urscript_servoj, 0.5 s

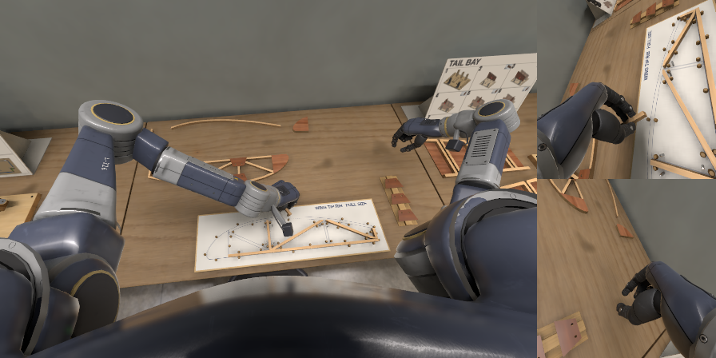R joints 70 51 -40 57 66 -89 -74, 466 -508 146, 0 0 -100, 77 64 0, 6, tips 15 32 124, 16 62 126, 6 44 75, -10 40 66, -21 39 60. L joints 7 74 -125 104 23 -45 76, 310 -86 79, -2 2 -100, -54 84 3, 4, tips 15 -35 124, 24 -54 125, 6 -54 125, -10 -42 56, -22 -41 51. Torso joints 736. Base. Head -6 63. Camera 97 -9 716, 45 -4 -89, -10 -100 0
servoj([1.2221, 0.8818, -0.7048, 0.9981, 1.1537, -1.5492, -1.2945]) # right
rq_move(239) # right
set_thumb([0.015, 0.032, 0.124]) # right
set_index([0.016, 0.062, 0.126]) # right
set_middle([0.006, 0.044, 0.075]) # right
set_ring([-0.010, 0.040, 0.066]) # right
set_little([-0.021, 0.039, 0.060]) # right
servoj([0.1259, 1.2917, -2.1902, 1.8165, 0.4020, -0.7864, 1.3264]) # left
rq_move(245) # left
set_thumb([0.015, -0.035, 0.124]) # left
set_index([0.024, -0.054, 0.125]) # left
set_middle([0.006, -0.054, 0.125]) # left
set_ring([-0.010, -0.042, 0.056]) # left
set_little([-0.022, -0.041, 0.051]) # left
set_torso([0.736])
set_base([0.000, 0.000, 0.0000])
set_head([-0.0991, 1.0989])

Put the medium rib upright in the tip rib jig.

servoj([1.2223, 0.8797, -0.7052, 0.9988, 1.1531, -1.5480, -1.2950]) # right
set_index([0.015, 0.062, 0.126]) # right
set_ring([-0.010, 0.040, 0.065]) # right
set_little([-0.021, 0.039, 0.059]) # right
servoj([-0.2082, 1.3393, -2.1662, 1.6587, 0.5663, -0.6202, 1.1704]) # left
rq_move(255) # left
set_thumb([0.017, -0.044, 0.121]) # left
set_index([0.023, -0.050, 0.124]) # left
set_middle([0.006, -0.051, 0.124]) # left
set_ring([-0.011, -0.042, 0.056]) # left
set_little([-0.021, -0.041, 0.051]) # left
set_torso([0.737])
set_base([0.000, 0.000, -0.0001])
